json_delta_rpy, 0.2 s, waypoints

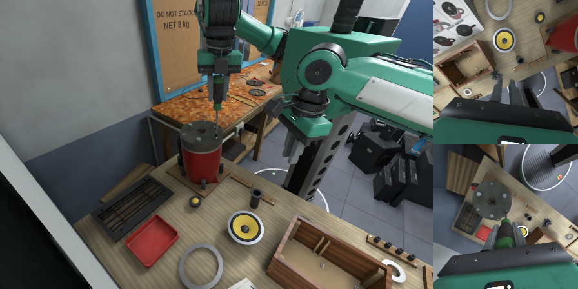R 579 47 367, 0 0 -100, -93 36 0, 29. L 502 284 297, 0 0 -100, -22 -98 0, 15. Base. Camera 837 516 602, -39 -69 -61, -88 46 4

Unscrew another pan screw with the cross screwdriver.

{"right": {"position": {"x": 1.4, "y": -0.9, "z": -3.9}, "rotation": {"roll": 0.0, "pitch": 0.0, "yaw": 26.3}, "grip": 0.00}, "left": {"position": {"x": 0.1, "y": -0.2, "z": 0.0}}, "base": {"forward": 0.0, "left": -0.1, "turn_left": 0.0}}
